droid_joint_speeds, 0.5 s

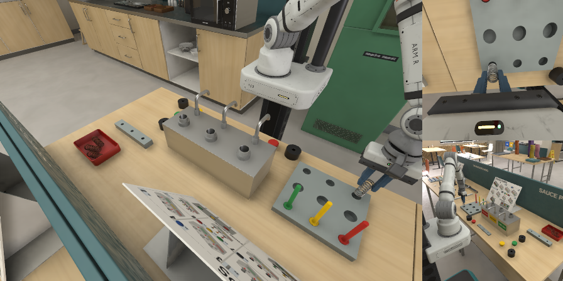R joints -54 47 93 0 40 54, 402 474 91, 0 0 -100, 0 -100 0, 23. Torso joints 580. Base. Camera 903 322 556, -55 -46 -70, -63 78 -2

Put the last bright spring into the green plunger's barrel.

[0.19, -0.27, 0.11, 0.00, 0.17, -0.19, 0.86, 0.000, 0.000, 0.000, 0.000]
